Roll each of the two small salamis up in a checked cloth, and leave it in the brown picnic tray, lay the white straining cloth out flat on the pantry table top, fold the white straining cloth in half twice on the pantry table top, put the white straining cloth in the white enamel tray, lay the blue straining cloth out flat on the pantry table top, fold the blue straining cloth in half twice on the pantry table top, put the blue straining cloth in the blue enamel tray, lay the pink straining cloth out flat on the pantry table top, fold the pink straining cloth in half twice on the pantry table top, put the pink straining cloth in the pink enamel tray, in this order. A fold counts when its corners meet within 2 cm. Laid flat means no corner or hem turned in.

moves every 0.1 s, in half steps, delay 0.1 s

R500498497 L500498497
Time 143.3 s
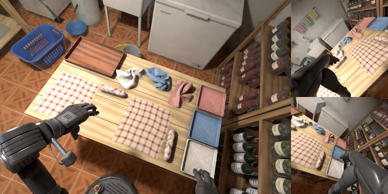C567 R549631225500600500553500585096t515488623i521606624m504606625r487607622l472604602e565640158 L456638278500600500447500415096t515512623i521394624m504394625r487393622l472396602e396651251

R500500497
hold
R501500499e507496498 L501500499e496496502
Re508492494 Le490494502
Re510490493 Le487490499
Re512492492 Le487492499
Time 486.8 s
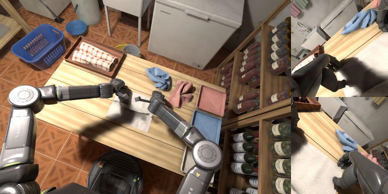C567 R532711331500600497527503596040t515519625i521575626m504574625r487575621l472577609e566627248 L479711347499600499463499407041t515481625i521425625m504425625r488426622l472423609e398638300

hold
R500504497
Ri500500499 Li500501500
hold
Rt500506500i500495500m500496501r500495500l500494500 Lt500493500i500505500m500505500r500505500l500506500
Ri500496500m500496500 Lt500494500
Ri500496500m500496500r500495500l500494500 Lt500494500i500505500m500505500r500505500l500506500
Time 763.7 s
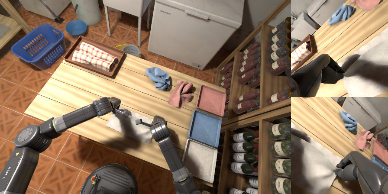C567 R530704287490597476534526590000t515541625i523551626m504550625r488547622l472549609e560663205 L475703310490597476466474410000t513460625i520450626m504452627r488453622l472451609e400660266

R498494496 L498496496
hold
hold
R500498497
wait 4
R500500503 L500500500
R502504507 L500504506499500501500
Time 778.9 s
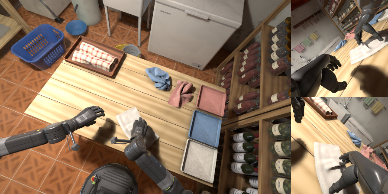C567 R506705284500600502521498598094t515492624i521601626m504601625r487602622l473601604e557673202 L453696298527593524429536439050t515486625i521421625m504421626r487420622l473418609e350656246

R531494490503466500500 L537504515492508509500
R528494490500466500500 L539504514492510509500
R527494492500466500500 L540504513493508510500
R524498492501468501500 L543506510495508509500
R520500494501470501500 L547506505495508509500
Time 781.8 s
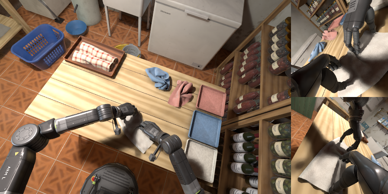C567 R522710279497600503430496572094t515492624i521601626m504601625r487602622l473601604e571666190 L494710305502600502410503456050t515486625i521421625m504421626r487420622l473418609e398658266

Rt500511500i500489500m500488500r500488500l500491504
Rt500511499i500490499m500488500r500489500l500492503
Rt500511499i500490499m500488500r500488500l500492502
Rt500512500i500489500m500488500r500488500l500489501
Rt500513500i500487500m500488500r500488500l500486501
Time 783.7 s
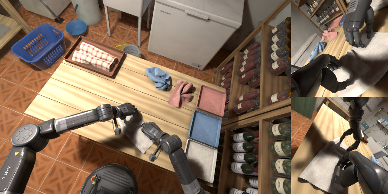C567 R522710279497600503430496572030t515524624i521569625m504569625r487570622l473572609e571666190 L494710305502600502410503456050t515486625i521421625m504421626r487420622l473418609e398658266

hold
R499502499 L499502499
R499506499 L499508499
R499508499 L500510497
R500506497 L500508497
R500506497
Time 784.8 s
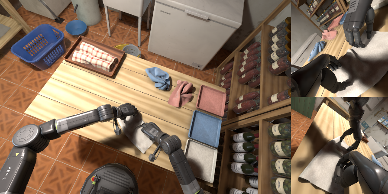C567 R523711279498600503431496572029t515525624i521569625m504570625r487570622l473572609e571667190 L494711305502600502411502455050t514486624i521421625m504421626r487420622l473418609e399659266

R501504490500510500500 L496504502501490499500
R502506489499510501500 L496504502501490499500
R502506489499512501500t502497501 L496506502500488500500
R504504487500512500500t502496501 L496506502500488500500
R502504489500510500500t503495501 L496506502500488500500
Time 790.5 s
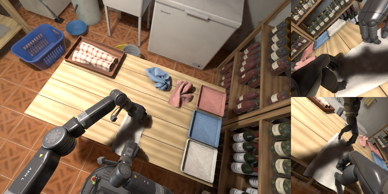C567 R496711260501600503536497593012t515533624i521560626m504560625r487555622l473556609e551686194 L506711304502600499406502535048t515484624i521421625m504420625r487420622l473418609e428656264

Ri500499500
L497504497
R500492497501500499500r500499500 L496496496499496499500t502503500m500499500
R501478496504500498500t500499501 L493482496500492497500
R504468493508498497500 L484470494500484494500
R505468488513494495500t500496500i500506500m500506500r500510500l499511500 L474464487498476490500t499500500
R508476483515492495500t500492500i500510500m500509500r500516500l500511500 L460470479498472487500t498499500
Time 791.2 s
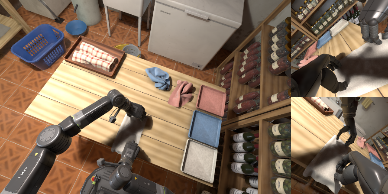C567 R497707259502600507535493593012t515532624i521559626m504560625r487554622l472557609e552685195 L504707303504600499404504528051t517487624i521421625m504420625r487420622l473418609e422657265

R509484481515492495500r500514500 L452476475501470484500m500501500
R513490482517490494500l501508500 L449480472501470484500
R513490482518490495500l500505500 L449482472499470483500
R513492482518490495500 L451482474498470485500
R513492482518490495500 L449484472498470485500
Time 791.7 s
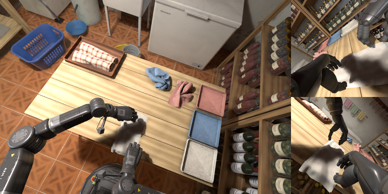C567 R499704255505597522527477594029t515525624i521569626m504569625r487570622l473571609e559684189 L493702297518598502402518501050t515486624i521421625m504421625r487420622l473418609e394662265

R513492482518490495500 L451482471499470486500e413498477
R513492482517490496500 L451484471501470484500e415496474
R511494483518490495500 L456488468502472483500
R509498481521490495500 L464494459505474480500
R506500479524492498500e524496454 L470498453508476477500
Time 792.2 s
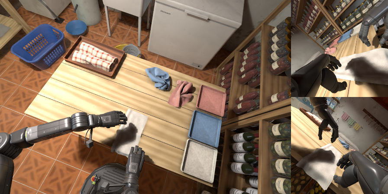C567 R503702252507592538517461591030t515524624i521569626m504569625r487570622l472572609e566683179 L481698290530595510408532476050t515486624i521421625m504421625r487420622l473418609e372662258

R503502479525492499500 L472502447510478477500
R501502479525490499500 L474504446510478477500
R501504479524490498500 L477504446512480475500
R503504479525490496500 L475504447512478475500
R505504480527490498500 L475504450513478477500
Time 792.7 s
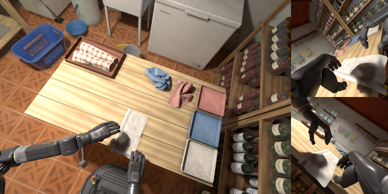C567 R503702247505581558509442581030t515524624i521569626m504569625r487570622l472572609e571683167 L475699277546585525423553464050t515486624i521421625m504421625r487420622l473418609e358674242

R505504480527490498500 L477504449513478477500
R502506480525492499500 L478506450512478475500
R501508482525492499500 L481512450513480477500
R498516482525492499500e502502472 L488522454516482477500
R494520483527494500500e496506478 L494530454520484475500
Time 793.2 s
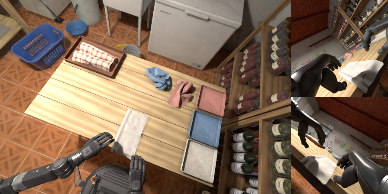C567 R503703243501566575501425566030t515524624i521569626m504569625r487570622l472572609e573682155 L469699265557570543444572459050t515486624i521421625m504421625r487420622l473418609e354693213

R492524485528494502500 L498538455522486476500
R492524485530494500500 L500540453522488476500
R491526483528494499500 L498542455522490476500
R491528486527496500500 L500544459522490476500
R490534491527496500500 L503548465520492478500e624490383
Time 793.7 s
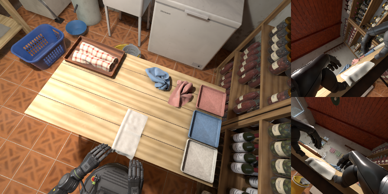C567 R501709239497545589498411545030t515524624i521569626m504569625r487570622l472572609e571685150 L468708253564547561465588469050t515486624i521421625m504421625r487420622l473418609e373705165

R491538495523498502500 L505544474516494482500e595492433
R493532499517498502500 L505534486512498487500e551498477
R494522500510500501500 L503522497e520504499
R496510502 L500508503503500497500e506502503
Le499500501
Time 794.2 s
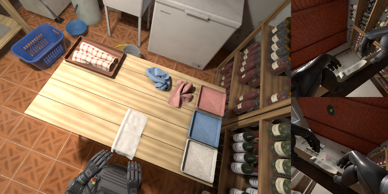C567 R499716237495530595499405530030t515524624i521569626m504569625r487570622l472572609e566691151 L469716248566532568477595478050t515486624i521421625m504421625r487420622l473418609e393703149

hold
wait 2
L500500503
R500500506 L500502503
R499500507 L500502506
L500502506
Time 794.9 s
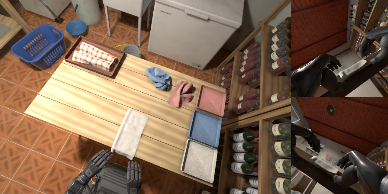C567 R499716238495531595499405531030t515524624i521569626m504569625r487570622l472572609e565691151 L470716248566531568477595479050t515486624i521421625m504421625r487420622l473418609e393704149

hold
R500500503
hold
Rm500501500 Lt500499500i500501500m500501500r500501500l500502500
Rt500495500i500505500m500505500r500505500l500505500 L500498503m500501500r500505500l500505500
R499498504m500505500 L502498504t500493500i500503500m500502500e495502506
R499498507 L503500506t500497500i500503500m500503500r500503500e491504510
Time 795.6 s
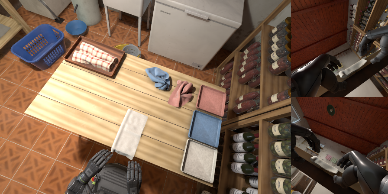C567 R499716238495531595499405531034t515522624i521571626m504572625r487572622l472574609e565692152 L470716249566531568477595478048t515485624i521422625m504422625r487423622l473422609e393704150

R498498509 L505500507t500496500m500501500r500501500e491504510
Lt500500499e493504507
Lt500497500i500502500m500501500
Lt501490498i500505499m500503499
Lt500501500i500501500m500501500
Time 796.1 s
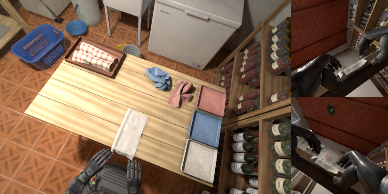C567 R499716239495531595499405531039t515520624i521574626m504574625r487575622l473576609e565692152 L470716250566531568477595478040t515480624i521425625m504424625r487425622l473423609e392705152

R500500503 Lt500502500m500501500
L500500503
R498500509 L503500508
R496500513 L509500511
R495500520 L512500514
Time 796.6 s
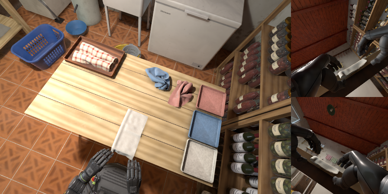C567 R499716240495530595499405530039t515520624i521574626m504574625r487575622l473576609e565692152 L471716250566531568477595479039t515480624i521426625m504425625r487425622l473423609e392705152

R495500523 L515500514
R497500524 L516498515
R495500523 L516500515
R495500523 L515500516
R494500521 L515500516e505508518
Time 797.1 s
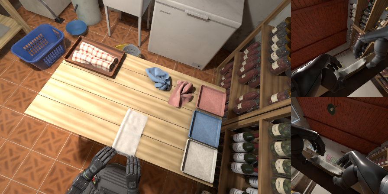C567 R498716245495530595499405530039t515520624i521574626m504574625r487575622l473576609e563693155 L475716253566532568477595478039t515480624i521426625m504426625r487425622l473423609e394707155

R494498521 L513498515e499508518
R496496519 L510496512e498506517
R499488513 L505488510e496504510
R503482506 L499482507e493500505
R507480501 L495480506e490500502
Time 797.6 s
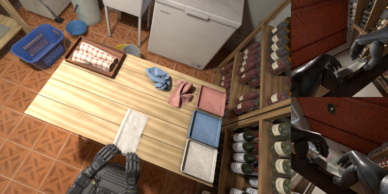C567 R497715249495531595499405531039t515520624i521574626m504574625r487575622l473576609e562694158 L478715256566531568477595478039t515480624i521426625m504426625r487425622l473423609e395709159

R508480500 L493480505e490498502
R506486500 L493486505e490500502
R504490501 L496490504
hold
hold
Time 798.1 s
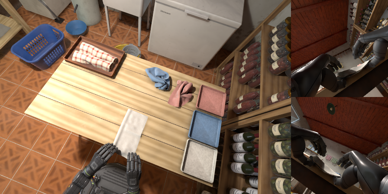C567 R499711248495531595499405531039t515520624i521574626m504574625r487575622l473576609e564692157 L476711257566532568477595478039t515480624i521426625m504426625r487425622l473423609e392709160

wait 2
Rt500505500i500495500m500496500r500495500l500496500 Lt500497500i500504500m500503500r500504500l500504500
Rt500506500i500494500m500495500r500494500l500495500 L499500501t500496500i500505500m500505500r500505500l500505500
Rt500506500i500494500m500495500l500495500 Li500505500r500505500l500505500
Rt500505500i500494500m500495500r500494500l500495500 Lt500497500i500505500m500505500r500506500l500505500
Rt500504500i500494500m500495500r500494500l500495500 Lt500497500i500505500m500504500r500506500l500505500
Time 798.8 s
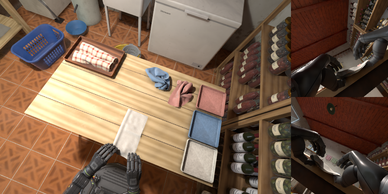C567 R499711248495531595499405531028t515525624i521568626m504569625r487569622l473571609e564692157 L476711257566531568477595478031t515477624i521431625m504430625r487430622l473428609e392709160

Rt500504500i500494500m500495500r500494500l500495500 Li500505500m500504500r500506500l500505500
Rt500505500i500494500m500495500r500494500l500495500 Lt500497500i500505500m500505500r500506500l500505500
Rt500505500i500494500m500495500r500494500l500495500 Lt499496500i500505500r500506500l500505500
Rt500505500i500494500m500495500r500494500l500495500 Li500505500m500505500r500506500l500505500
Rt500506500i500493500m500495500r500494500l500495500 Lt499495500i500505500m500505500r500506500l500505500
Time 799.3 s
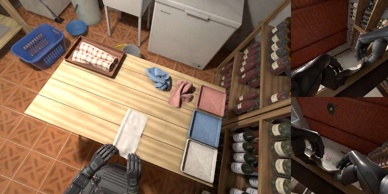C567 R499711248495531595499405531015t515529625i521559626m504561625r487560622l473564609e564692157 L476711257566532568477595478021t516474624i521439625m504437625r487440622l473436609e392709160

Rt500507500i500493500m500495500r500494500l500495500 Lt500495500i500505500m500505500r500506500l500505500
Rt500508499i500493499m500495500r500494500l500495500 Lt500494500i500506500m500505500r500506500l500505500
Rt499510499i500493498m500494500r500494499l500495500 Lt500493500i500506500m500505500r500506500l500505500
Rt499510499m500494500r500494499l500495500 Lt499492499i500506499m500505500r500506500l500505500
Rt499510499m500494500l500495500 Lt499491499i500506499m500505500r500505499l500505500
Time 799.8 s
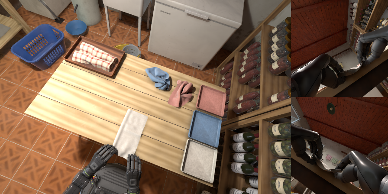C567 R499711248495531595499405531002t516534626i521549625m504553626r487550622l473556609e564692157 L476711256566532568477595478010t516471625i521447626m504445625r487449622l473444609e392708160

R502498504t499512498m500494499l500495500 L500498503t499490499i500505499m500505500l500505500
Rt499513498l500495500 Li500504499m500505500l500505500
R502500504t500513496i499496499m500497498 Lt499490499m500505500
Rt501521493i499491497m500496498 L499498504t499489499
R500500503t501530489i498485494m501492496 L499500504
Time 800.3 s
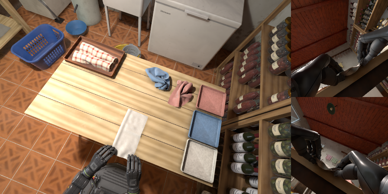C567 R499711248495531595499405531000t516536627i521551626m504549626r487547621l472549609e564692157 L476711256566532568477595478001t516466626i522451625m504451626r487453621l472451609e392708159

R500498503 Lt500487496i499503499m500503498
L499500504t500480493i498508497m501506497
Lt501473489i498513495m501508496
R500500503 Lt501472489
hold
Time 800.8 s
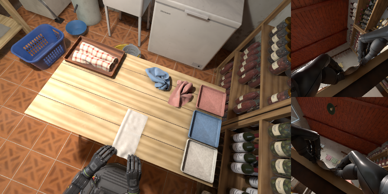C567 R499711248495531595499405531000t516538626i522551626m504549626r487547621l473549609e564692157 L476712256566532568477595478000t516464626i521450626m504452626r487453621l473451609e392708159

hold
Li498512495
hold
hold
R500500503
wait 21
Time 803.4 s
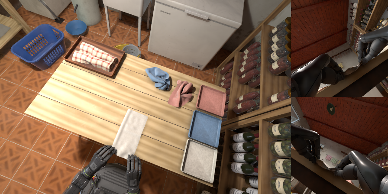C567 R499711247495531595499405531000t516538626i522551626m504549626r487547621l473549609e564692157 L476712256566532568477595478000t515464626i520450626m504452626r487453621l473451609e392708159

hold
hold
hold
hold
hold
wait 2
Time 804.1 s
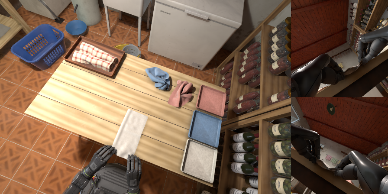C567 R499711247495531595499405531000t516538626i522551626m504549626r487547621l473549609e564692157 L476712256566532568477595478000t515464626i520450626m504452626r487453621l473451609e392708159

hold
hold
hold
hold
hold
hold
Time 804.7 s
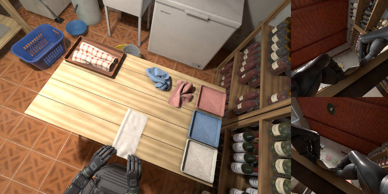C567 R499711247495531595499405531000t516538626i522551626m504549626r487547621l473549609e564692157 L476712256566532568477595478000t515464626i520450626m504452626r487453621l473451609e392708159

hold
hold
hold
hold
hold
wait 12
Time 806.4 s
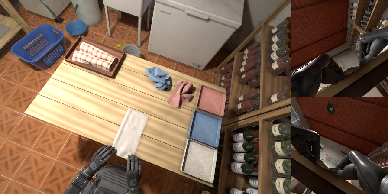C567 R499711247495531595499405531000t516538626i522551626m504549626r487547621l473549609e564692157 L476712256566532568477595478000t515464626i520450626m504452626r487453621l473451609e392708159

hold
hold
hold
hold
hold
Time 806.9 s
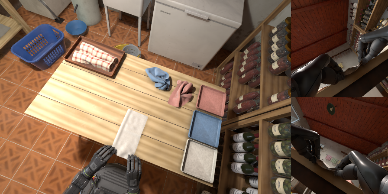C567 R499711247495531595499405531000t516538626i522551626m504549626r487547621l473549609e564692157 L476712256566532568477595478000t515464626i520450626m504452626r487453621l473451609e392708159

hold
hold
hold
hold
hold
hold
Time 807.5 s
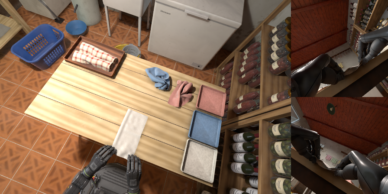C567 R499711247495531595499405531000t516538626i522551626m504549626r487547621l473549609e564692157 L476712256566532568477595478000t515464626i520450626m504452626r487453621l473451609e392708159

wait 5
R500490506493500502500 L502490507493500502500
R503480508485500505500 L502480510485500505500
R505470513478500509500 L502468515479500508500
R505468515472500510500t501526491i498487495m500493497e521476503 L504464520475500509500
R506466520471500511500t500519494i498490497m500494498 L504466520471500511500t502475491i500511496
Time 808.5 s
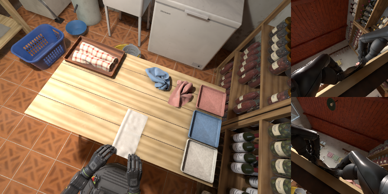C567 R499708248494539592502408539000t516538626i522551626m504549626r487547621l473549609e567690156 L476708257565540565474592470000t515464626i520450626m504452626r487453621l473451609e388708162

R507468522471498511500t500517495i498492497m500495498 L505468521471498511500t501481494i501508497m501505498
R507470522471498511500 L507470522471498511500t501484495i501507498m501504498
R508468524471500511500i498491497 L509470525469500510500
R509470525471500511500 L508472527469500510500t500482494i499507497
R509472525471500511500 L508472527471500511500
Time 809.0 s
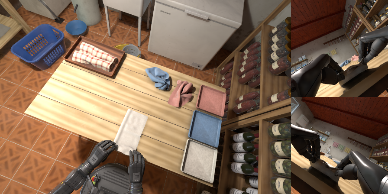C567 R501701253489560579510422561000t515538626i522551626m503549627r487547621l473549609e571684159 L478701262560561552466578448000t516465626i522450626m504451626r487453621l473451609e379710180

R510476528471500511500 L510476528471500511500t500483495
R511478529471500511500 L511478529471500511500i499508497
R511482532471500511500e516458545 L511482532469500513500t500484495
R511486532471500511500t501519494i499490496m501494497 L513486533471500514500t500482494i499509497m500506497
R511490535469500510500t501517495i499491497m501495497 L513490536471500511500t500483494i499508497m500505497
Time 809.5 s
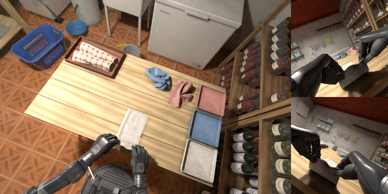C567 R503696260482577561517441579000t515538626i521551626m503549627r487547621l473549609e575676168 L480696268554578533460558429000t516464626i521449626m504451626r487453621l473451609e382710203

R513490536468500511500t501519494i499490496 L511490538471500511500t500484495
R514490535471500511500t502521493i499488496m501494497 L510490536471500511500
R514490535471500511500t502523492i499487495m501493496 L510490536471500511500t500481494i499507497
R513492533471500511500t502525491i498486494 L513490536471498511500t500483495i499506498
R511492535471500511500t502523492i497488495 L513492536471498511500
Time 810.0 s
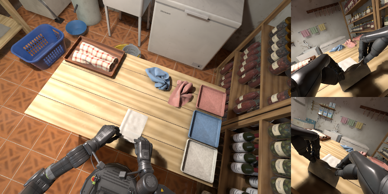C567 R507694268474588539522466591000t515538626i523551626m503549627r487547621l473549609e577666178 L483695277545589511455534417000t516465626i521451625m504451626r487453621l473451609e392706223

R514496535474500511500t502525491 L511496538474500511500t501481494i499507497
R514500535475500509500t502526490i497486494m501492496 L513500536478500509500t500483495i499507498
R514504535478500509500t502524491e494474530 L511504535479500508500
R516506536480500506500t503526490i499485494e493476531 L510508536480500506500t500482494i499509496
R516510536480500506500t503527490i499484494 L511510538482500508500t500483495i500507498
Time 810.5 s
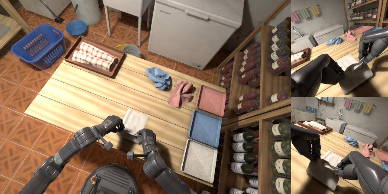C567 R510695277465592518524490597000t514540626i520552626m503549626r487547621l473549609e576658187 L486695286537592491453510412000t516464626i521450626m504451626r487453621l473451609e403700235

R514512535480500506500 L513510539482500508500t501481494i500508497
R516510536482500508500 L513508539482500508500t501479493i500509497m500506497e517464540
R516510536483500506500m502492496 L511510538482498508500t501478492i499511496m501507497e507458545
R513512536483500506500 L509512538483498506500t501476491i498512495e510460539
R511514535482500505500 L510514536483500506500t501474490i498513495m501508496e514462535
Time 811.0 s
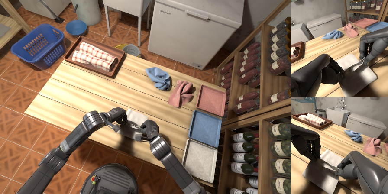C567 R513698286459591502523508597000t513540626i519552626m503549626r487547621l473549609e573655195 L490698295531592475453491412000t516464626i522450626m503451626r487453621l473451609e408692245

R514516535485500505500 L511516535485500505500t501473490e513460533
R514516532487500505500 L511516535487498505500e514464529
R511514524492500503500t504525491i501485494 L507512528492498503500e511472521
R508508515493500502500t504527490i501484494 L504508517494500503500e508480515
R503502506 L499504507e500488508
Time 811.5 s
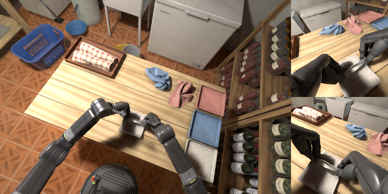C567 R516702294454588490522522595000t514540626i520552626m503549627r487547621l473549609e567655203 L493702304527589463455478414000t517464626i525450626m503451627r487453621l473451609e412683253

Rt501522492i496488495m501493496 Lt500476491i495511495
Rt499516495i493493497m501495497 Lt500482494i495508497m501506497
Rt500517494i493492497 Lt499484495i496507497m501505497
Rt501520494i496490496m501494497 Lt500482494i497509496m501506497
Rt502522493i497488496 Lt501480493i498511496
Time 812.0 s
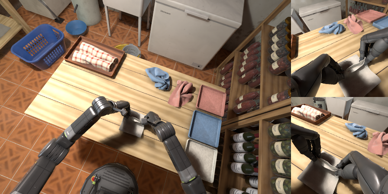C567 R517703295454588489522523595000t515540626i523551626m504549626r487547621l473549609e566655204 L493703305526589462454476414000t516464626i522449626m503451626r487453621l473451609e412681254

Rt502524492i498486495m500493497 Lt501477492i499511496m501507497
Rt502525491i497484494m500492496 Lt502475491i499512495
Rt503527489i497484493m501491495 Lt502472490i499514495m502508496
R503500500 L499500501
R504504504499500499500 L500502506499500501500
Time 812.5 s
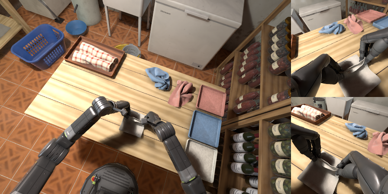C567 R517703295454588489522523595000t514541626i520552626m503549627r487547621l473549609e566655204 L493703305526589462455476414000t516463626i522449626m503451627r487453621l473451609e412681254

R505506510497500500500t501526490i492489495m501492496 L502504510497500500500t500475490i496512495
R506508511t501528489i493488495 L502506513497500500500t500473489i495513495
R506508511496500502500 L503508514497500500500
R505510510i497484494 L502508513
R505508510 L502508513499500501500
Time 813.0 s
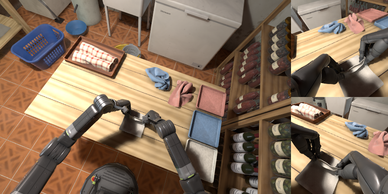C567 R518705298454588487522525594000t515540626i523552626m505549627r487547621l473549609e563655206 L494704307526588460455474415000t517463626i524449626m505451627r487453621l473451609e414680255

R506508508499500501500 L501506514499500501500
R507508510 L502506515499500501500
R506508508497502500500 L502508513499500501500
R505506507 L500506511
R504504504 L499504507
